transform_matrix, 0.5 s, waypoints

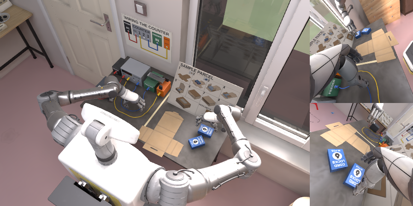R 651 -166 69, -1 0 -100, -5 100 0, 102, tips 9 -7 134, 25 110 135, 6 111 135, -11 112 131. L 522 271 122, 0 -2 -100, -38 93 -2, 72, tips 11 -7 134, 25 -95 136, 6 -95 136, -11 -96 131. Base. Camera -151 -355 1463, 47 33 -82, 52 -85 -4
right matrix: -0.999 -0.047 -0.006 0.651 -0.047 0.999 -0.001 -0.166 0.006 0.000 -1.000 0.069; gripper: 0.102; thumb: 0.009 -0.007 0.134; index: 0.025 0.110 0.135; middle: 0.006 0.111 0.135; ring: -0.011 0.112 0.131
left matrix: -0.927 -0.376 0.003 0.522 -0.376 0.927 -0.017 0.271 0.003 -0.017 -1.000 0.122; gripper: 0.072; thumb: 0.011 -0.007 0.134; index: 0.025 -0.095 0.136; middle: 0.006 -0.095 0.136; ring: -0.011 -0.096 0.131
base: 0.000 0.000 0.000

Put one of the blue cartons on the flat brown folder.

right matrix: -0.999 -0.046 -0.001 0.651 -0.046 0.999 -0.003 -0.166 0.001 -0.003 -1.000 0.027; gripper: 0.104; thumb: 0.009 -0.009 0.133; index: 0.025 0.111 0.135; middle: 0.007 0.110 0.135; ring: -0.011 0.111 0.131
left matrix: -0.927 -0.376 0.003 0.521 -0.376 0.927 -0.016 0.271 0.003 -0.016 -1.000 0.122; gripper: 0.071; thumb: 0.012 -0.007 0.134; index: 0.024 -0.094 0.136
base: 0.000 -0.001 0.000
